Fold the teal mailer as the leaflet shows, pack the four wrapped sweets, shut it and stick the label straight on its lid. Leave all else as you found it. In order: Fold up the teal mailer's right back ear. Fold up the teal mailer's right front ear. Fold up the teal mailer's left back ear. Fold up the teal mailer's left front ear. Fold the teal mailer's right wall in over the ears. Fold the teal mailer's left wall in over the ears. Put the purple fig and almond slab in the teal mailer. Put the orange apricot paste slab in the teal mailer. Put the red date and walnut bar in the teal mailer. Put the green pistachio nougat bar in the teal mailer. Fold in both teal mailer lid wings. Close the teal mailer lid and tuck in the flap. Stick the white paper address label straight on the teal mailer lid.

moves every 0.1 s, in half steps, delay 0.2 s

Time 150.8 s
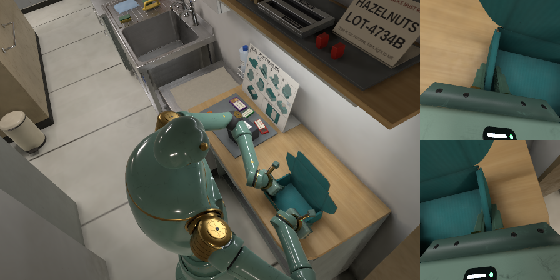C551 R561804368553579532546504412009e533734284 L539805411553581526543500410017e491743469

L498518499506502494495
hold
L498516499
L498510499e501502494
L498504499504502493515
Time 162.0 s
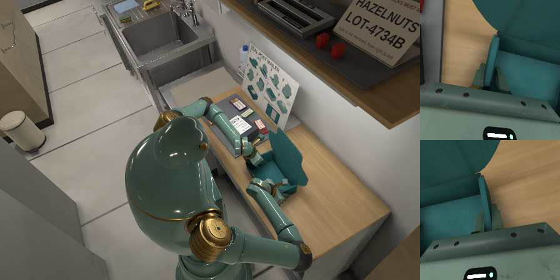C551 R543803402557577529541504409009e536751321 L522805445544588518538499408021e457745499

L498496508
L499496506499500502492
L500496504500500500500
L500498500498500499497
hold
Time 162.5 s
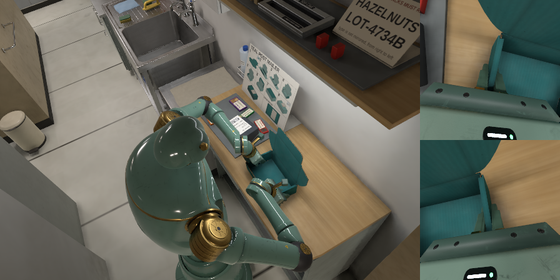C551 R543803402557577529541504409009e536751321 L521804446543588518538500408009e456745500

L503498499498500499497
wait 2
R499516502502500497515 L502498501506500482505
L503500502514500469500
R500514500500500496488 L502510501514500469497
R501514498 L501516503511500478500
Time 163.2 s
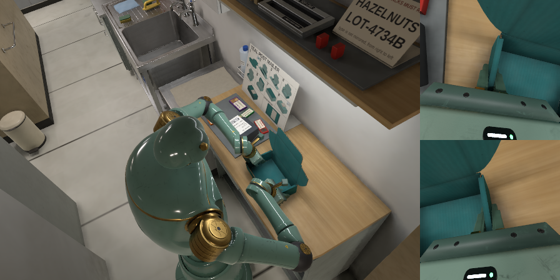C551 R543804402556578529541505409024e536751321 L522804446550584521538500408014e455747499

R501514498501500494500 L498518503504500489500
L496520502503500495488
hold
L496518500502500497497
hold
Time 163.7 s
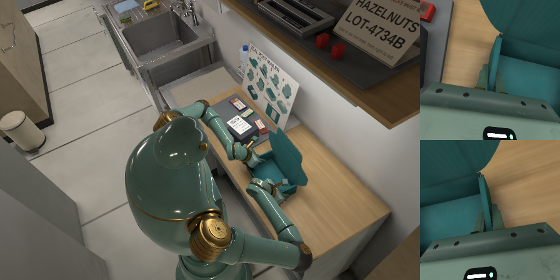C551 R543804402556578529541505409011e536751321 L523804447559577525538500407009e453749499

hold
hold
L496518500502500497505
hold
L497516501503500495497
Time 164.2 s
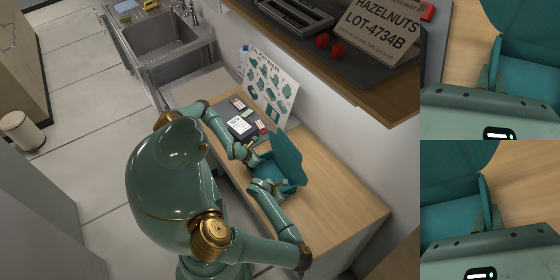C551 R543804402556578529541505409011e536751321 L523805447559577524538500407014e453749499

hold
R500512500 L497514501
R500500500 L497502501
R500490500501500494517e502496501 L498490499503500495517
R500488500 L500488500
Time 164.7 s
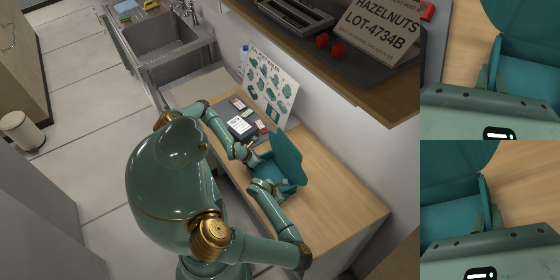C551 R543804402556578529541505409011e536751321 L523805447559577524538500407011e453749499

R500492500
hold
hold
hold
R499464497488500528500e502500501 L501470503490498524500e523470512
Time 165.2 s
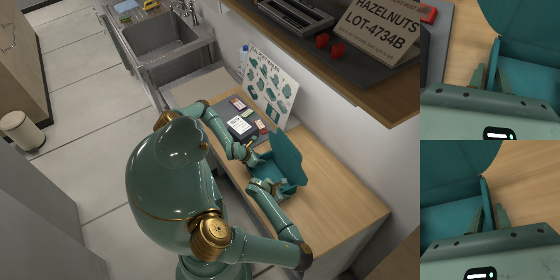C551 R543802402558576529541504409028e536751322 L523803447560576525538501407028e452749499

R499428495476500556505e507490511 L497438505480498549503e544440519
R502408485473490561500e525460508 L494416506476500560500e549420523
R506410474478478548500e537436492 L488412509472500562525
R521424450490456524500e520456442 L468422537476500556500
R532446426506434501507 L445444572482502543518
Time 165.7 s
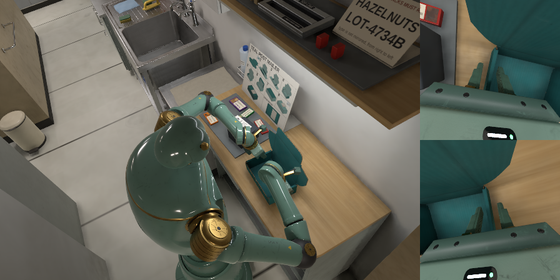C551 R543785398524595518546505411033e541744322 L520788448527595512538501408056e461734503

R537462415517420487500 L435464596486506531500
R537464415521418480500 L440474604490512524500
R540464449530420485500 L456484613494528518500
R543462495540422496500e461512440 L471496622498546508503
R543460526547426503500e479522488 L478502627501558503500
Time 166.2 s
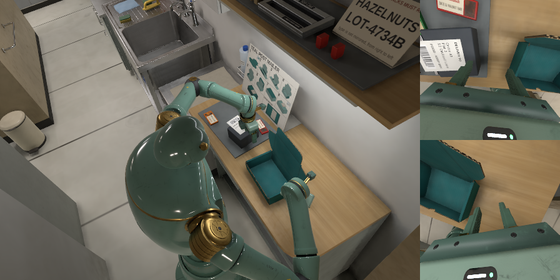C551 R552774381511589543591508460040e532743290 L505777472501600500528500404074e444722513

R541458534549428504500e496522519 L481504629502562501500
R538458530549428504500e513518545 L485504622502562501500
R538458525551428505500 L486504620502560501503
R526470518537448504500 L485504622501562498500
R509486508516478500500 L483502622501562498500
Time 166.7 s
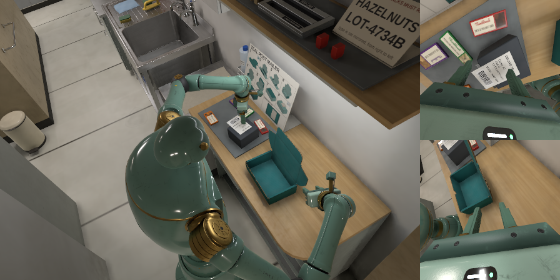C551 R563763390467563570594514531040e533747297 L499778506500600499474499404080e431720514

L478500622503562499500
R498500499501500498500 L478500622503562499504
L483504622503560499500
L486506625503560499500
L489504589503544499500
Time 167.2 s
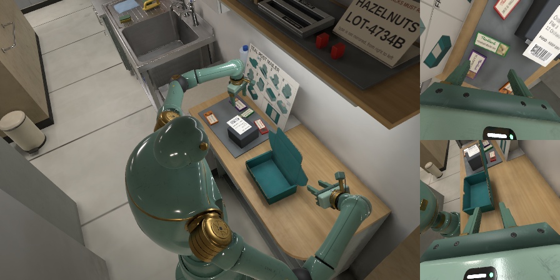C551 R564761391460557571590511542040e534747300 L493779541500600499426499433084e431721514

L494500541
L499498506503504499500
L501498498
L500502500502500501489
L500540504500502500500
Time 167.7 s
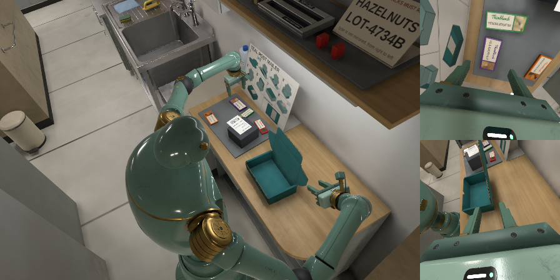C551 R564761391460557571590511542040e534747300 L491780553500600500414500448084e436722514

L498592511500506500500
L498612511500508500500
L499598506
R498498499 L499566502
L500532500503500499470
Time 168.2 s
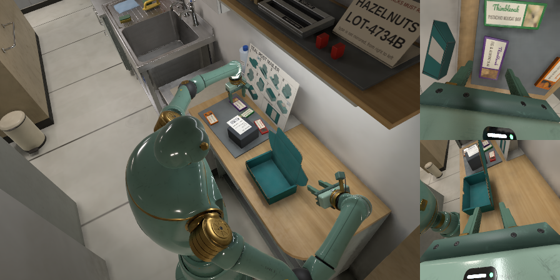C551 R564761391460558571590511542040e534747300 L491799556499600499412499452073e440730511

hold
hold
hold
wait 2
L500450500
L500402496
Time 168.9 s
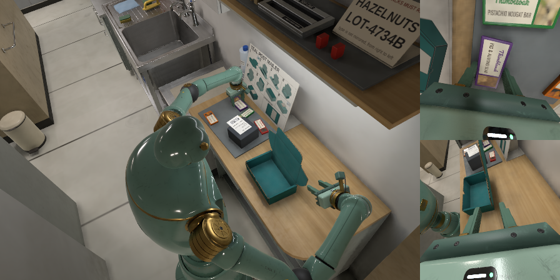C551 R564761391460558571590511542040e534747300 L491804556500600500412500452054e441732510

L500376484
L502388466497496501500
L507422434497478501500
L512462402497456501500
L514490383499444502500
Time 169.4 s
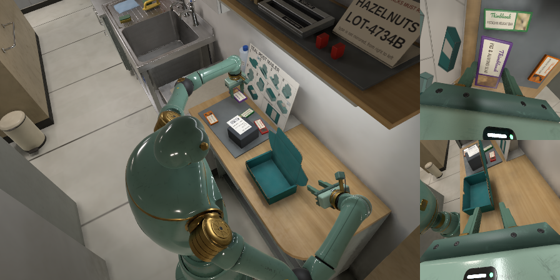C551 R564761391460557571590511542040e534747300 L492780551500600501414501449054e433722514

L516498376498438499500
L516500376498436499500
L516500376497434501500
L517498378497434501500
L517494378497436501500
